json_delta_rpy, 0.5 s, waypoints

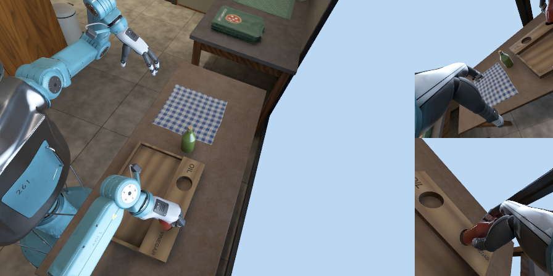R 571 -32 113, 0 0 -100, 100 0 0, 36, tips 15 20 124, 21 71 126, 4 71 125. L 337 424 255, 0 0 -100, -100 0 0, 96, tips 15 12 123, 21 -106 124, 4 -106 125. Base. Camera 618 -215 827, 2 58 -82, 97 18 15

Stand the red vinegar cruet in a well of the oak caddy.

{"right": {"position": {"x": 1.1, "y": 5.3, "z": -5.0}, "rotation": {"roll": 0.1, "pitch": -0.1, "yaw": 0.0}, "grip": 0.23, "thumb": {"thumb_x": 1.8, "thumb_y": 20.1, "thumb_z": -5.0}, "index": {"index_x": -0.6, "index_y": -14.8, "index_z": -3.9}, "middle": {"middle_x": 0.7, "middle_y": -5.3, "middle_z": -1.6}}, "left": {"position": {"x": -0.1, "y": 0.0, "z": -0.1}}}
